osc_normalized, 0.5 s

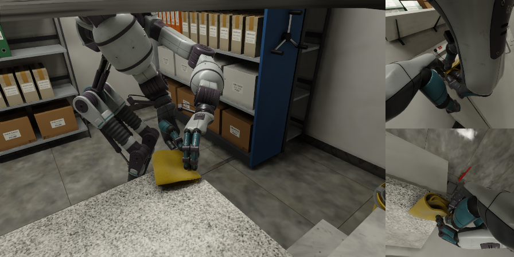R 507 -635 901, 62 -76 -19, 3 27 -96, 6, tips 22 46 152, 30 71 153, 6 74 153. L 541 -640 861, 1 -51 -86, -1 86 -51, 96, tips 22 0 153, 30 -116 154, 6 -116 155. Camera 670 -1273 1339, -17 86 -48, 98 18 -3

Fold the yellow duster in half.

[-0.227, 0.138, 0.017, 0.000, 0.000, 0.000, 0.79, -0.009, -0.064, 0.023, -0.001, 0.025, 0.013, -0.001, 0.019, 0.004, 0.000, 0.000, 0.000, 0.000, 0.000, 0.000, -0.59, 0.000, 0.000, 0.000, 0.000, 0.000, 0.000, 0.000, 0.000, 0.000]
